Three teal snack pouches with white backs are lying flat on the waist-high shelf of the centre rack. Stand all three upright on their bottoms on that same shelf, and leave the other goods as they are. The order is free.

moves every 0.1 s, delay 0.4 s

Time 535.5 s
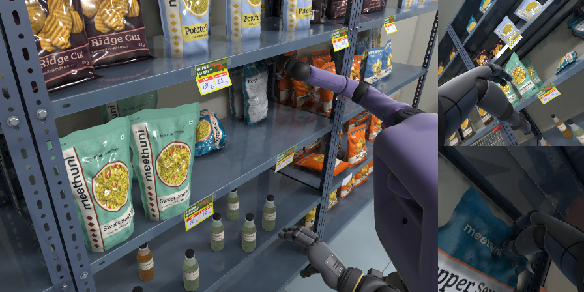C528 R542587613440541568473409531000t518536605i526547609m507547609e646617588 L542643393437553557542585468083t517511604i526408607m507408607e634640312

hold
hold
hold
hold
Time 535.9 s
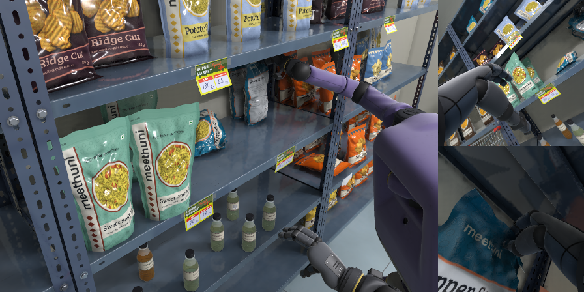C528 R542587613440541569473409531000t519536605i526547609m507547609e646617588 L542643393437553557542585468083t517511604i526408607m507408607e634640312

hold
hold
hold
hold
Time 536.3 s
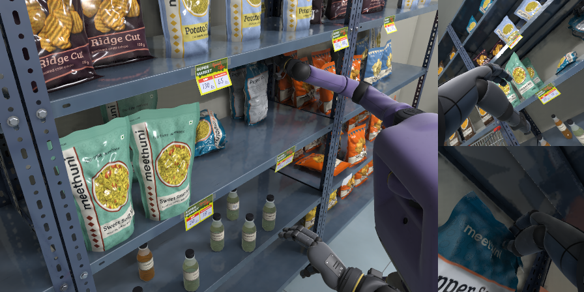C528 R542586613440541569473409531000t520535606i526546609m507546609e646617588 L542643393437553557542585468083t517511604i526408607m507408607e634640312

hold
hold
hold
hold
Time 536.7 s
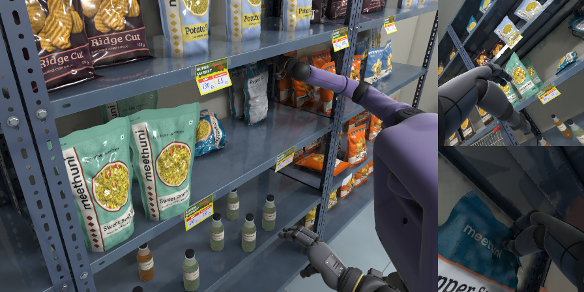C528 R542587613440541568473409531000t519536605i526546609m507546609e646617588 L542643393437553557542585468083t517511604i526408607m507408607e634640312

hold
R501498500i500478487m500485492
R501497500t500512495i500491494m500498497
Rt498482502i500519500m500522500
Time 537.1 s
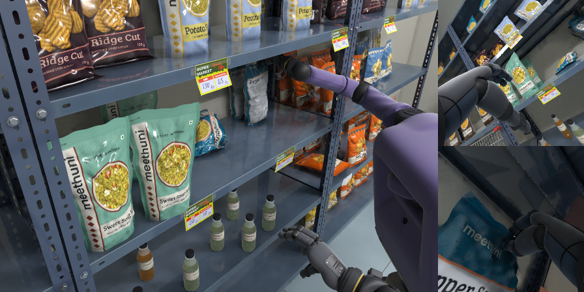C528 R542586613440541568473409531000t519535606i526546609m507546609e646617588 L542643393437553557542585468083t517511604i526408607m507408607e634640312

Rt499465502i500535499m500538498
R502497499t499457500i500535499m500538498
Rt499469498i500524498m500524498
R502498499501500501500i500511497m500511497
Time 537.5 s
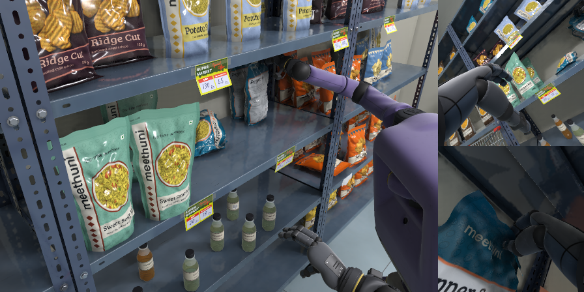C528 R542586613440541569473409531000t519536605i526546609m507546609e646617588 L542643393437553557542585468083t517511604i526408607m507408607e634640312

Rt499492498i500505499m500505499
Ri500502499m500502499
Rt500495499
hold
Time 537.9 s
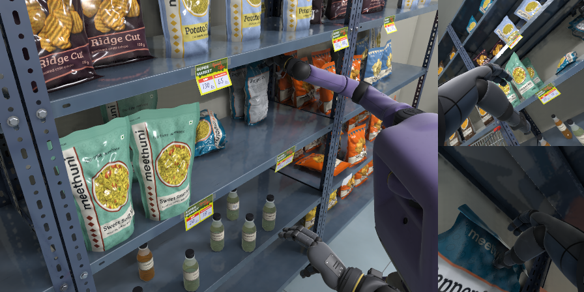C528 R542586612440541568473409531067t517500607i526582608m507582608e646617588 L542643393437553557542585468083t517511604i526408607m507408607e634640312

R501499500501500500500t500496499
hold
R502499499
R502499499501501501500
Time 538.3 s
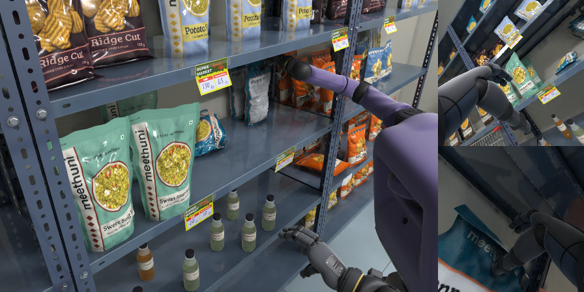C528 R543586612439540569474408530077t516494606i526587606m507587606e646617588 L542643393437553557542585468083t517511604i526408607m507408607e634640312

R502498499
Rt501497499
R502498499500500501500
R502498498
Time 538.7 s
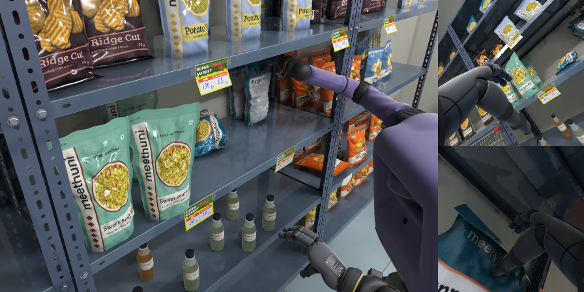C528 R543586612439539569474408529078t516493605i526587606m507587606e646617588 L542643393437553557542585468083t517511604i526408607m507408607e634640312

R502498498501500501500
R502498499
R502498499
R502498499
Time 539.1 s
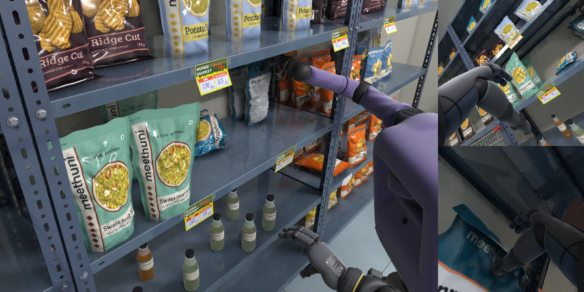C528 R543585612439538570475408529078t517493605i526587606m507587606e646617588 L542643393437553557542585468083t517511604i526408607m507408607e634640312

R502498499501500501500t500499500
R503498499
R502498499
R502498499
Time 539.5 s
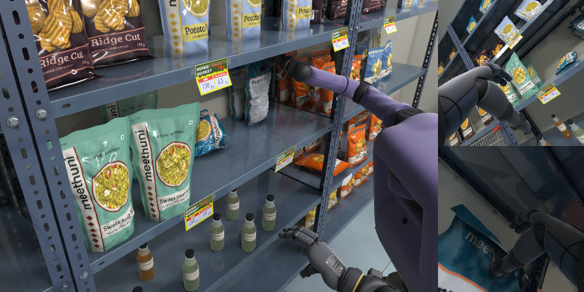C528 R543585611439537570476407528079t517492605i526587606m507587606e647617588 L542643393437553557542585468083t517511604i526408607m507408607e634640312

Rt499500500
hold
hold
hold
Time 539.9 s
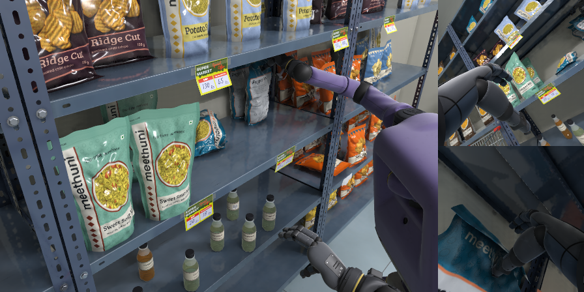C528 R544585611439536570476407527079t517492605i526587606m507587606e647617588 L542643393437553557542585468083t517511604i526408607m507408607e634640312

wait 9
Rt500500499
hold
hold
Rt501499500
hold
Rt500500501
hold
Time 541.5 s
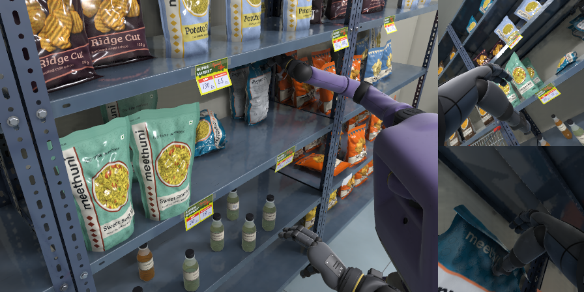C528 R544585611439536570477407527077t517494605i526587606m507587606e647617588 L542643393437553557542585468083t517511604i526408607m507408607e634640312

hold
hold
hold
hold
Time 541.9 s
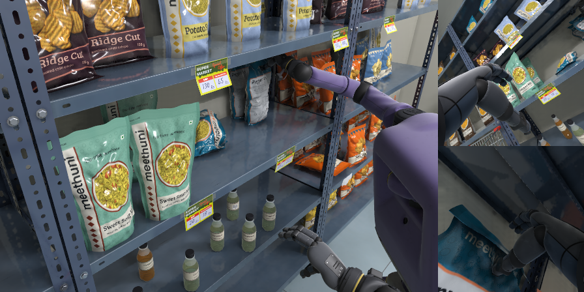C528 R544585611439536570477407527078t517493605i526587606m507587606e647617588 L542643393437553557542585468083t517511604i526408607m507408607e634640312

R501498499
hold
hold
hold
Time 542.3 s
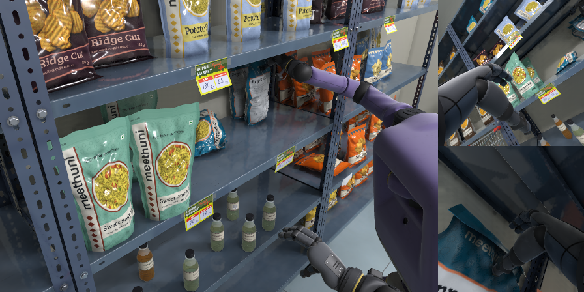C528 R544585611439536570477407527078t517494606i526587606m507587606e647617588 L542643393437553557542585468083t517511604i526408607m507408607e634640312

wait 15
R502499499
R503499497
R504499496
R505499496
R505499496
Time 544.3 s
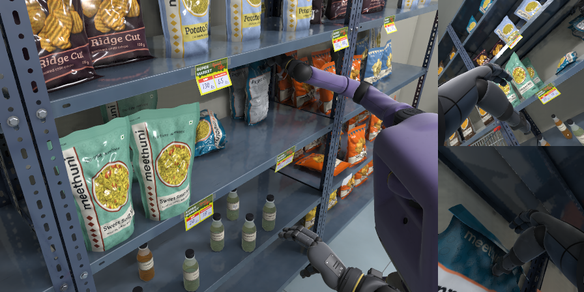C528 R544585611439536570477407527078t517493606i526587606m507587606e647617588 L542643393437553557542585468083t517511604i526408607m507408607e634640312

R505499495
R505499495
R505499495
R505499495
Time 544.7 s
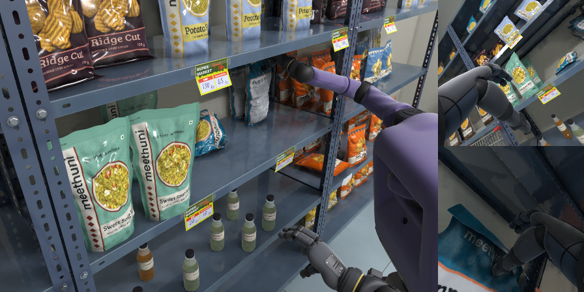C528 R545585609439536570477407527078t517494606i526587606m507587606e648617589 L542643393437553557542585468083t517511604i526408607m507408607e634640312

R505499496
R504499496
R503499497
hold
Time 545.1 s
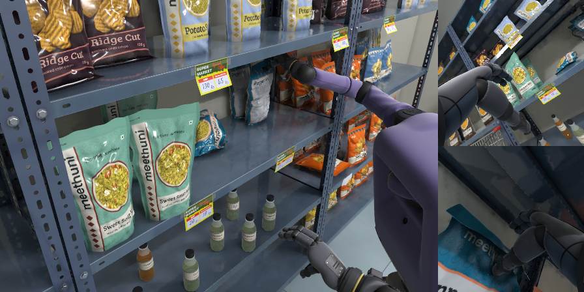C528 R547585607439536570477407527078t517494606i526587606m507587606e649617589 L542643393437553557542585468083t517511604i526408607m507408607e634640312

hold
hold
hold
hold
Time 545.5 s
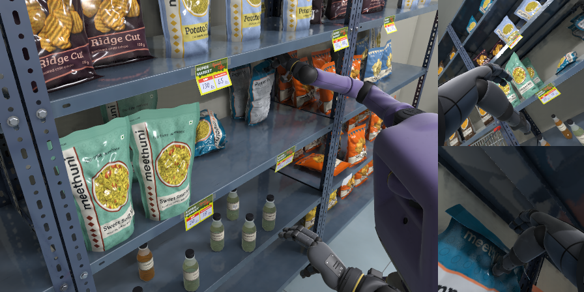C528 R548585606439536570476407527078t516494606i526587606m507587606e650617589 L542643393437553557542585468083t517511604i526408607m507408607e634640312

hold
Rt501499499
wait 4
Rt500500501
hold
Rt500501501
hold
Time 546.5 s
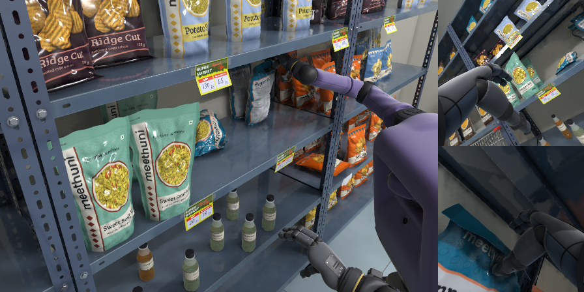C528 R548585606439536570476407527078t517493605i526587606m507587606e650617589 L542643393437553557542585468083t517511604i526408607m507408607e634640312

hold
hold
hold
hold
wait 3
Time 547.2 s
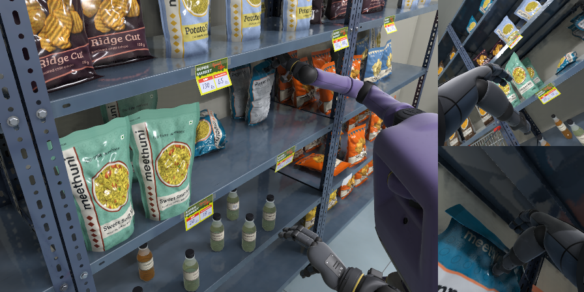C528 R548585606439536570476407527077t517494606i526587606m507587606e650617589 L542643393437553557542585468083t517511604i526408607m507408607e634640312

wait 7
Rt500499499
hold
hold
Rt500499500
hold
hold
hold
hold
Rt501500500
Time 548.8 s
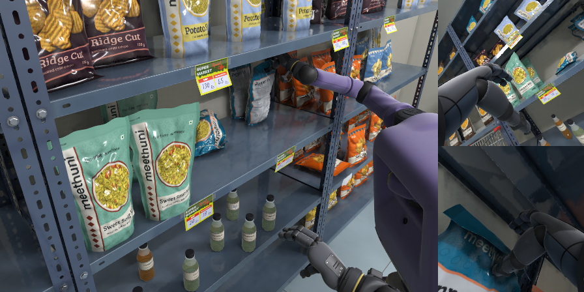C528 R548585606439536570476407527078t516493605i526587606m507587606e650617589 L542643393437553557542585468083t517511604i526408607m507408607e634640312

hold
Rt501501500
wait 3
Rt500499500
R500498501
R498498502
R497499503
R495499504500501500500
R494499505
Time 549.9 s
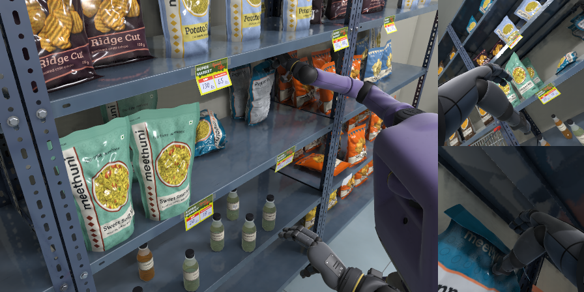C528 R548585606439536570476407527077t517494605i526587606m507587606e650617589 L542643393437553557542585468083t517511604i526408607m507408607e634640312

R493499505500501500500
R493499506
R493499507500501500500
R492499507500502500500
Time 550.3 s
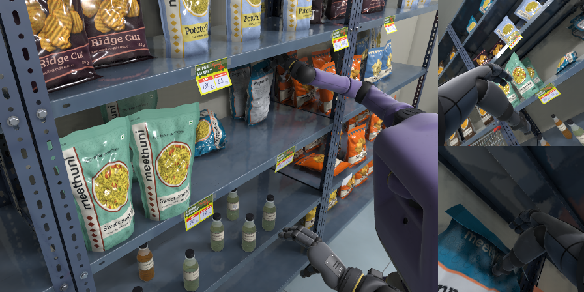C528 R546585608439536571477407527078t517494605i526587606m507587606e649617589 L542643393437553557542585468083t517511604i526408607m507408607e634640312

R492499507
R492499507501501501500
R492499507501502501500t500499500
R492499506500502500500
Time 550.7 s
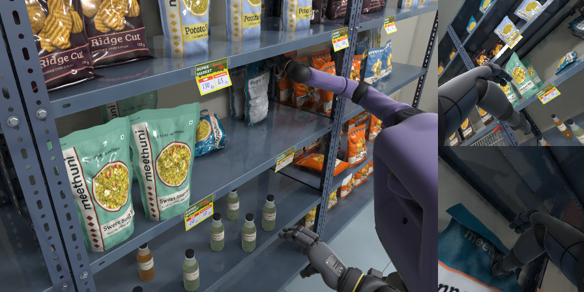C528 R542586611440536572477407528077t517494606i526587606m507587606e645617588 L542643393437553557542585468083t517511604i526408607m507408607e634640312

R493499506e490498498
R495499506500501500500t500498499e492497498
R496498504
R496498503
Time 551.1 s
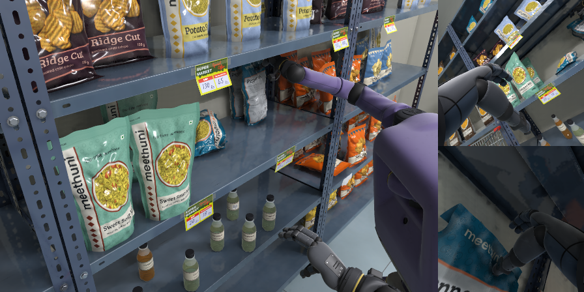C528 R538586614442536573478407528077t517494606i526587606m507587606e641618587 L542643393437553557542585468083t517511604i526408607m507408607e634640312

R498498503
R499499502
hold
hold
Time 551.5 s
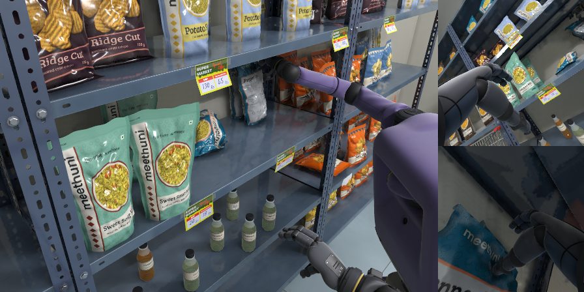C528 R535586617443536574478407529077t517494605i526587606m507587606e638617586 L542642393437553557542585468083t517511604i526408607m507408607e634640312

hold
hold
hold
hold
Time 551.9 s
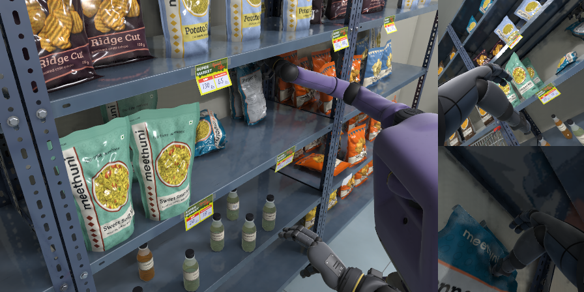C528 R534586618443536574478407529078t517493605i526587606m507587606e637617586 L542643393437553557542585468083t517511604i526408607m507408607e634640312

hold
Rt501500500
Rt501501500
hold
R502498499t500502500
R503498498t500502500
R503498498t500500501
R503498498t499498500
R503499498
R504499498
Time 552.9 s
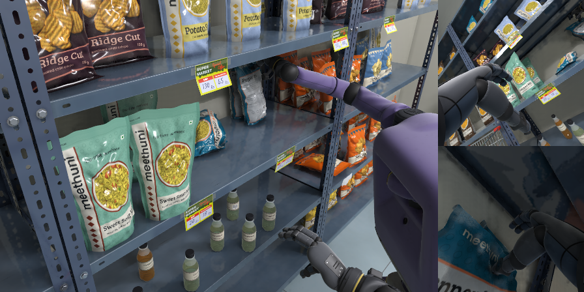C528 R534586617443536574478407529076t517495605i526587606m507587606e637617586 L542643393437553557542585468083t517511604i526408607m507408607e634640312

R504499498
R504498498t500498500
R503498497
R504499497
